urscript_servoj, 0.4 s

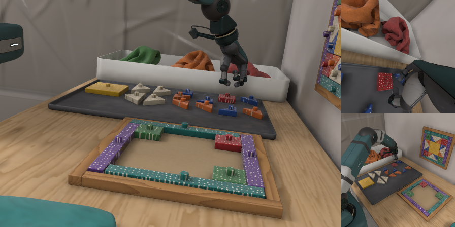R joints -28 57 68 24 -19, 683 332 839, 3 -21 -98, 72 68 -12, 11, tips 18 28 106, 17 66 108, 6 43 74. Torso joints 591. Base. Camera 586 -661 1033, -7 96 -28, 99 10 9
servoj([-0.4847, 0.9862, 1.1899, 0.4206, -0.3382])
rq_move(225)
set_thumb([0.018, 0.028, 0.106])
set_index([0.017, 0.066, 0.108])
set_middle([0.006, 0.043, 0.074])
set_torso([0.591])
set_base([0.000, 0.000, 0.0000])

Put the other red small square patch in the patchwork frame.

servoj([-0.5060, 1.0101, 1.1750, 0.4112, -0.3409])
set_thumb([0.018, 0.028, 0.107])
set_base([0.000, 0.000, -0.0003])
